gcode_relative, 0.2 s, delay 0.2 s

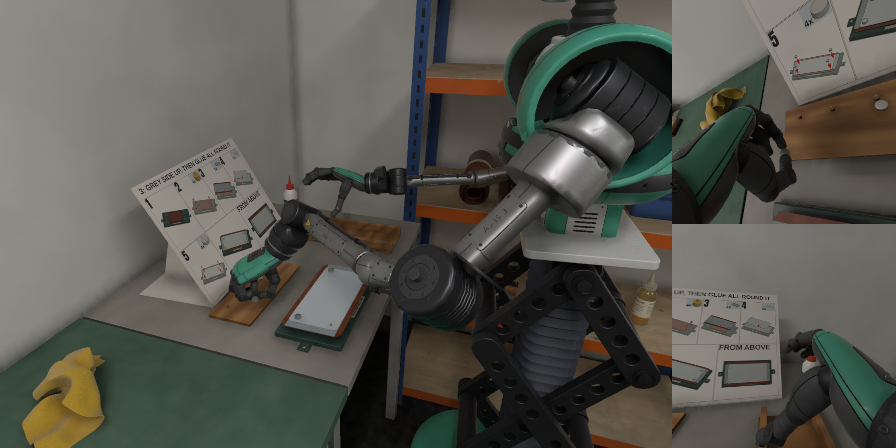R 551 -260 124, 71 40 -58, 71 -41 57, 96, tips 15 -23 117, 21 97 124, 4 111 124, -13 106 120, -28 114 95. L 558 140 44, 1 0 -100, -94 -35 -1, 2, tips 18 -33 106, 19 -57 108, 6 -44 67, -10 -41 60, -21 -40 54. Base. Camera 178 829 579, 26 -87 -43, -96 -28 -1

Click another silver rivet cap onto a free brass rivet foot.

T2 G91 G1 X-41.5 Y4.0 Z0.7 A0.4 B0.1 C-1.3 S0.0
T2 M100 (thumb) 0.0 -0.9 -0.6
T2 M100 (index) 0.5 1.1 -0.1
T2 M100 (middle) 0.0 0.0 -1.0
T2 M100 (little) 0.0 0.0 -1.0
